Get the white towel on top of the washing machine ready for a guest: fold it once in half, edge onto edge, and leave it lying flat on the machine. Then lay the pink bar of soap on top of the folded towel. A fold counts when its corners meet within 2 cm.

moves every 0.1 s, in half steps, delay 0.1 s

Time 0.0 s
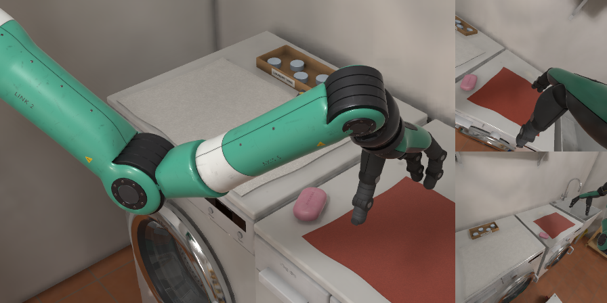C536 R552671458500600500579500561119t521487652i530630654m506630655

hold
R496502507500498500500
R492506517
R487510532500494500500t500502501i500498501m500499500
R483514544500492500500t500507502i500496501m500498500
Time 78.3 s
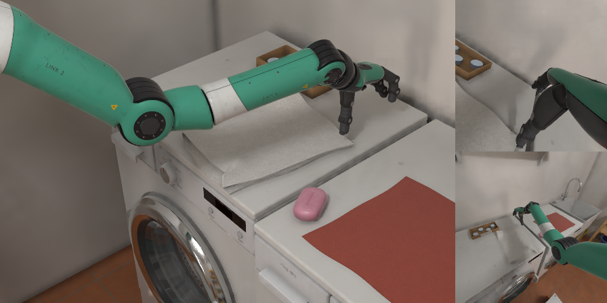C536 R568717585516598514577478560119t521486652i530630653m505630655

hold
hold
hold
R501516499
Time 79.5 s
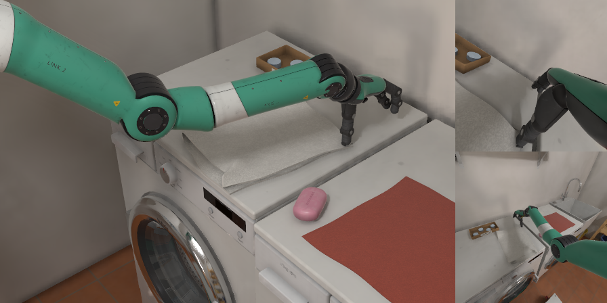C536 R569724585517597514577478559119t521486652i530630654m505630655

R500502503
R502502507
R500500511t501500500
R500498511
R502500513
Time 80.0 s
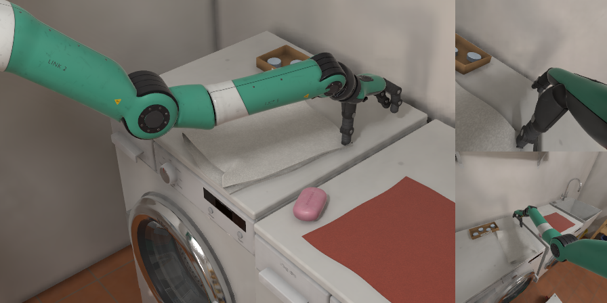C536 R569725586517598514577478559119t521486651i530630654m505630655

R502500513t501501500
R500500508
hold
hold
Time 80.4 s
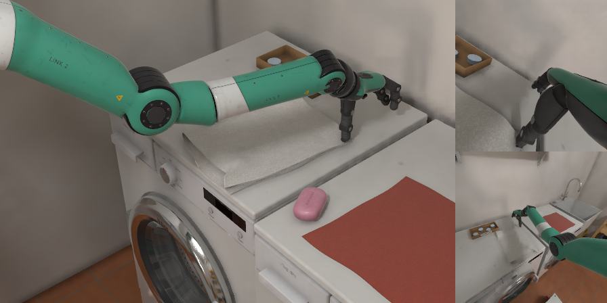C536 R570724589517597514577478559119t521486651i530630654m505630655

hold
Rt501502500
hold
Rt501502500
Rt501502501
Rt501504501
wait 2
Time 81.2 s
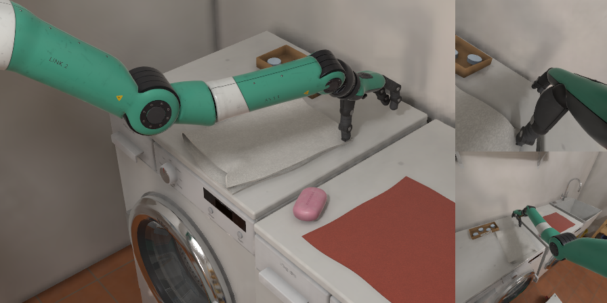C536 R570725589517597514577478559119t523489652i530630654m505630655

Rt500502500
hold
hold
Rt499502501
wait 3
Rt500500499
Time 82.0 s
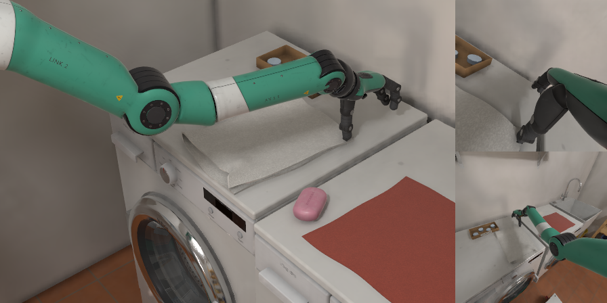C536 R570724589517597514577478559118t522492653i530630654m505630655

hold
hold
hold
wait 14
R504500504
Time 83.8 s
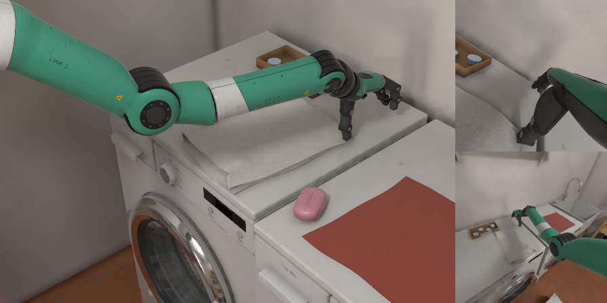C536 R570725589517597514577478559119t522491651i530630654m505630655

R509500505
R511498505
R513498507
R513500507
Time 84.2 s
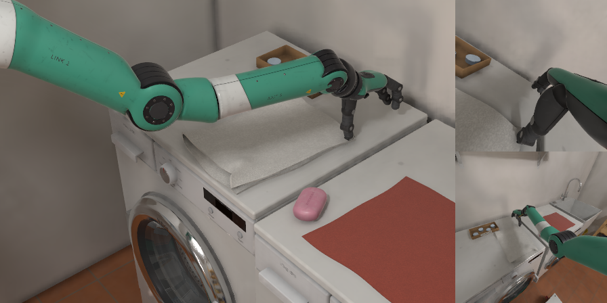C536 R571724590517597514577478559119t522491651i530630654m505630655

R510500504t499498501
R506498503t499497500
Rt499497500
Rt500498500
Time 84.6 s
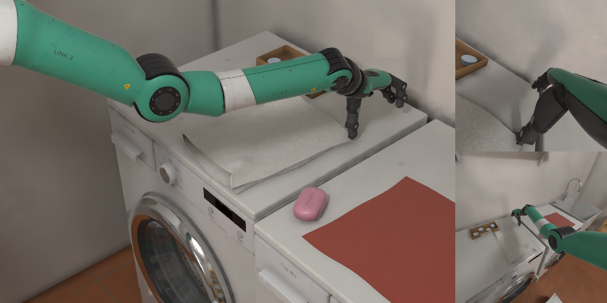C536 R573724591517597514577478559119t522489652i530630654m505630655

Rt500498500
hold
R500498500t500499499
R501492501
R504484496
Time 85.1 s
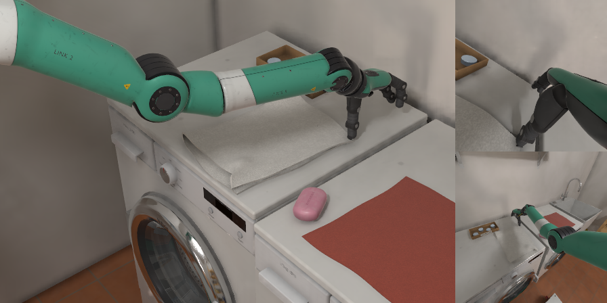C536 R573724591518597514577477559119t521487652i530630654m505630655

R508474483t500500501
R510472469t500500501
R513480457
R511490461
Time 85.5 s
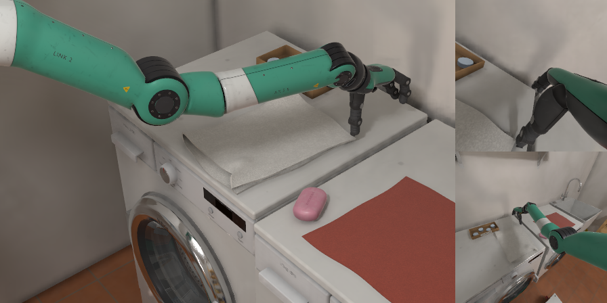C536 R575719587518597514577477559119t521486652i530630654m505630655

R506496481
hold
hold
R501514501
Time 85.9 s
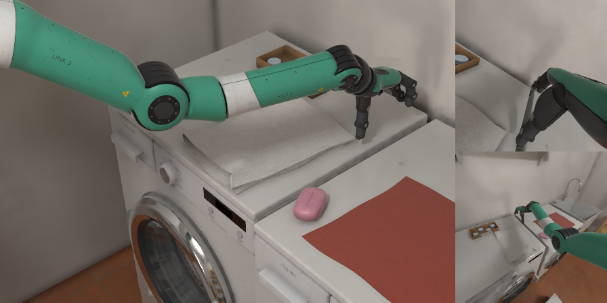C536 R577718582518597514577477559119t521486652i530630654m505630655

R500528503
R499532504
R497526506
R497516509
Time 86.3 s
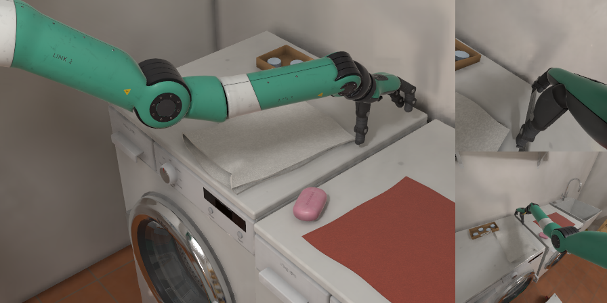C536 R577723583517597514577478559119t521486652i530630654m505630655

R495508511
R492504512
R492502512
R495502511
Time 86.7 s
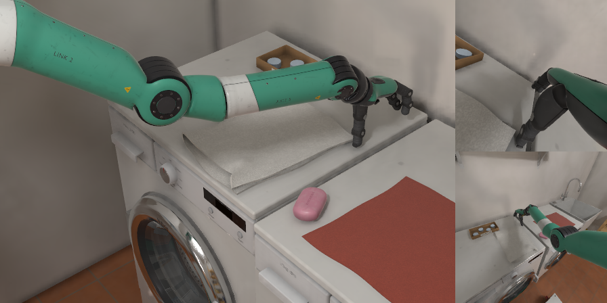C536 R575726585518597514577477559119t521486652i530630654m505630655

R496502513
R498500511
hold
R504494496
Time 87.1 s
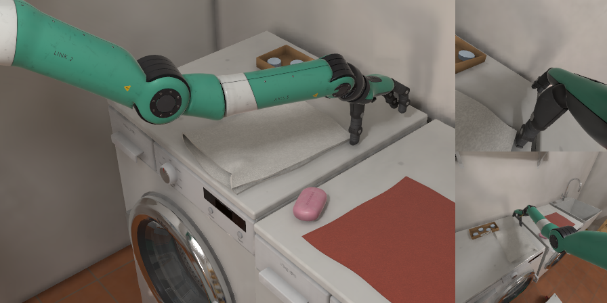C536 R574726587518597514577477559119t521486652i530630654m505630655

R508488486
R506472476
R503462470
R502472480
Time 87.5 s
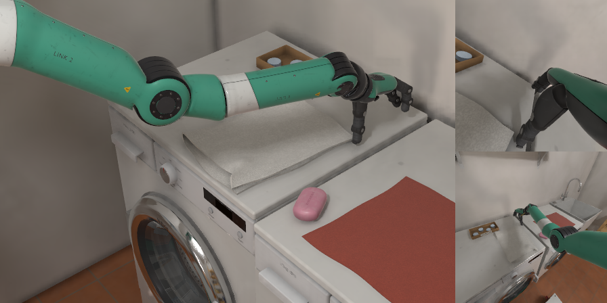C536 R576723585518597514577477559119t521486652i530630654m505630655

R501490493
hold
hold
R487496496499502501500
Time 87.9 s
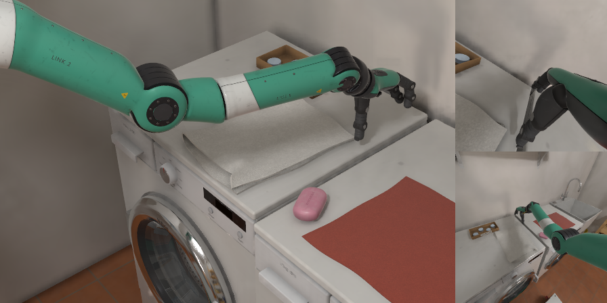C536 R576719582518597514577477559119t521486652i530630654m505630655

R473492491500504500500
R456488486501504499500
R441482481500506500500
R430478478500508500500
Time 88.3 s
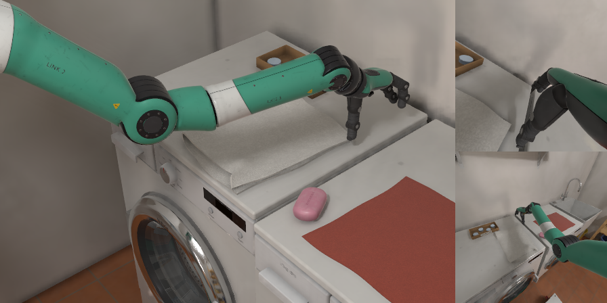C536 R570717580518597514578477558119t521486652i530630654m505630655

R424480476500508500500
R418486473500508500500
R416488473500508500500
R417494474499508501500
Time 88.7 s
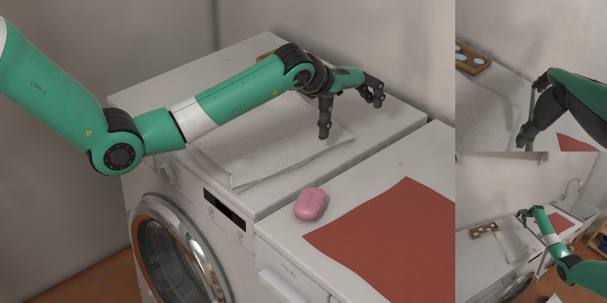C536 R553713574520597513582476552119t521486652i530630654m505630655

R421498473499508501500
R420500471500506500500
R417500474500506500500
R420502477500508500500
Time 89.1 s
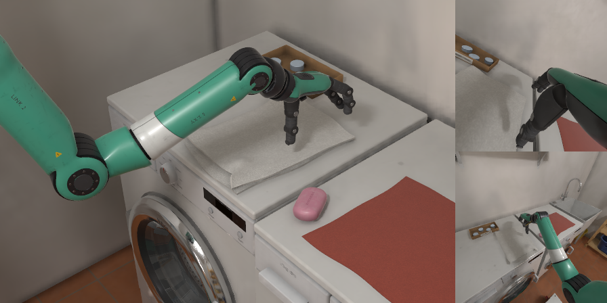C536 R535712568522597513584475547119t521486652i530630654m505630655

R421504478500508500500
R420506480500508500500
R419508484500508500500
R423508486500506500500
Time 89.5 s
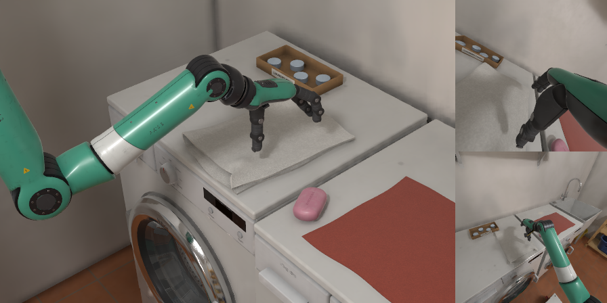C536 R517712563524596512587473542119t521486652i530630654m505630655

R432506485500506500500
R449506488500506500500
R464506494
R483504498
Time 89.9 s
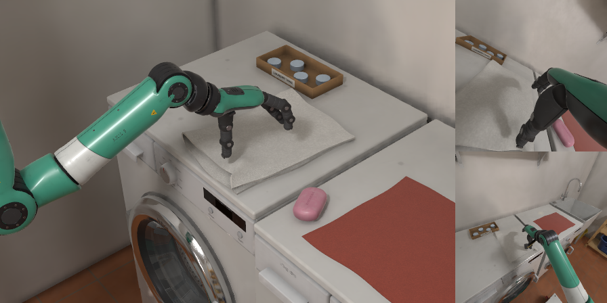C536 R502713560525596511589472537119t521486652i530630654m505630655

hold
R500500500
hold
R501502499
R511510497
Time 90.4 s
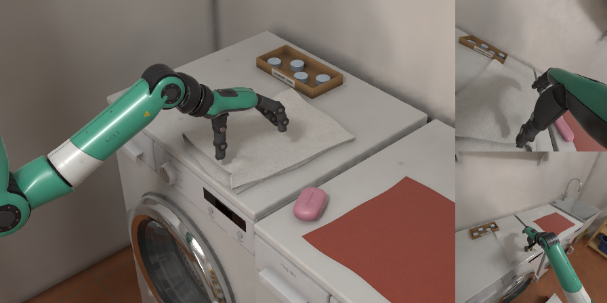C536 R500714560525596511589473537119t521486652i530630654m505630655

R521520492
R524528486
R521528481
R516522480
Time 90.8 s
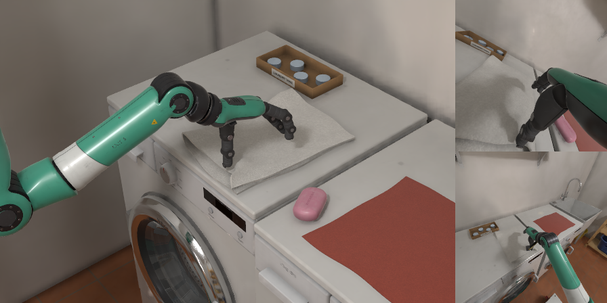C536 R504719557525596511589473537119t521486652i530630654m505630655

R509514478
R503510476
R503506473
R503504473
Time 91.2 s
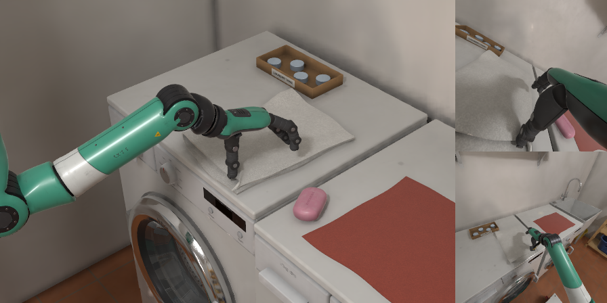C536 R506722552525596511589473537119t521486652i530630654m505630655

R502504474
R504502479
R504500481
R504492487
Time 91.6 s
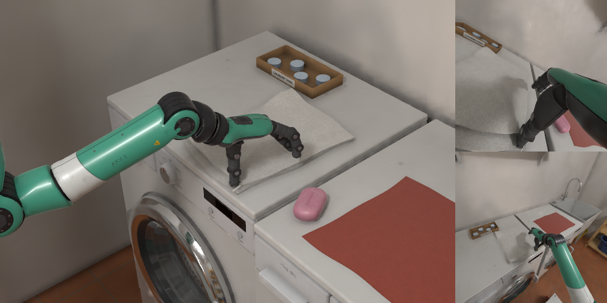C536 R507723547525596511589473537119t521486652i530630654m505630655

R505482491
R517472488
R526466481
R539468473
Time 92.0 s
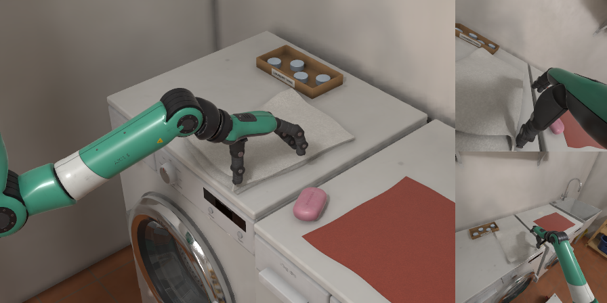C536 R510718544525596511589473537119t521486652i530630654m505630655

R546472472
R531484482
R508494494
hold
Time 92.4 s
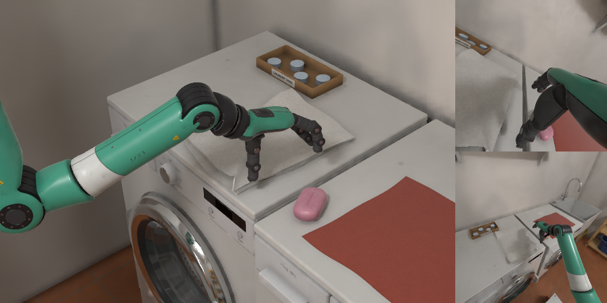C536 R517713539525596511589473537119t521486652i530630654m505630655

hold
R504500496499508501500t500501500i500499500m500499499
R508498491499514504500t500503501i500497501m500498500
R511496488500520506500t500506502
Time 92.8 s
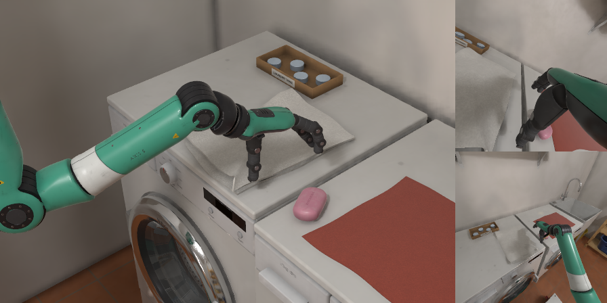C536 R517713538524597509591474534119t521486652i530629654m505629654

R512496484500524508500t500504501i500496501m500497500
R514496483499526510500t500503501i500497501m500499500
R514498483499526510500t500508501i500494501m500497500
R514498483499526510500t500502500i500497500m500496500
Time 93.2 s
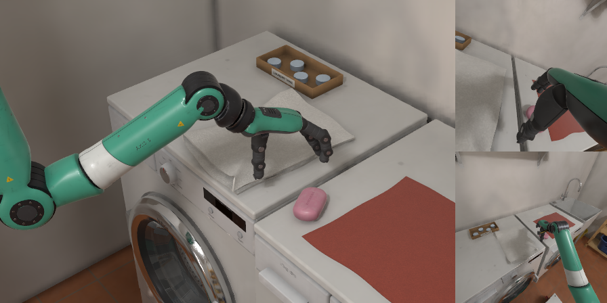C536 R520713535519598506597480516113t522492654i530625655m506627654

R516496482497526509500t500506501i500497500m500497500
R518496484497526509500t499498499i500502499m500498500
R519498482499526510500t499501499i500498499m500495500
R518498481499526510500i500497499
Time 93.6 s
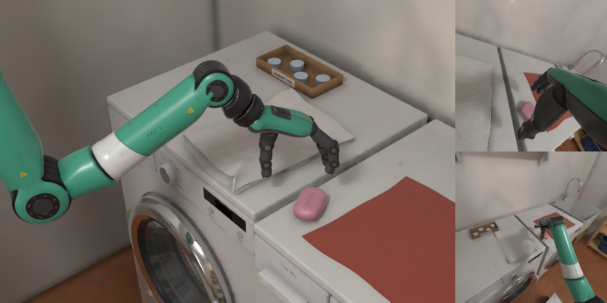C536 R523712531512599502599488496105t521497654i530621655m506623654

R515498481497526509500t500504500i500497500m500498500
R514500483497526509500t501515501i500491501m500495500
R514504483500528508500t500503500i500497500
R514514483502528507500t500504500i500496500m500497500
